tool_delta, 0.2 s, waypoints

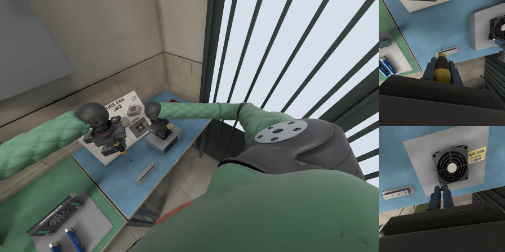R -164 634 459, 3 100 5, 58 -6 81, 8. L -319 513 299, 1 100 0, 91 -1 42, 29. Base. Head -38 50. Camera 773, 0 77 64, 100 0 0

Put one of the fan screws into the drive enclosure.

R500500502501500500497 L500500500500500499471 B500500500 E502500
